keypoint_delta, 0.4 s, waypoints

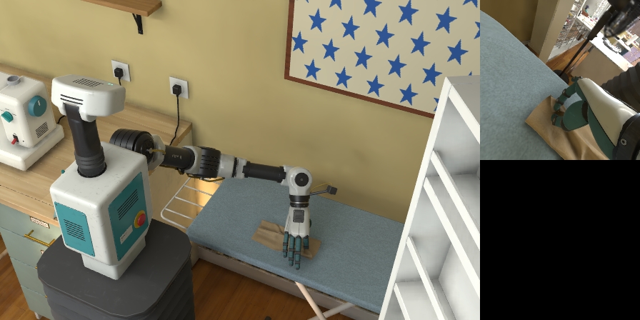R 218 1444 1254, 14 99 -3, -19 0 -98, 55, tips 15 27 124, 21 48 121, 4 147 108, -17 140 103, -36 120 88. Camera 1490, 0 65 76, 100 -1 0

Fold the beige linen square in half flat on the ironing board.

R500515501500499495501499504t500500500i500500500m500499501r500500500l500500500
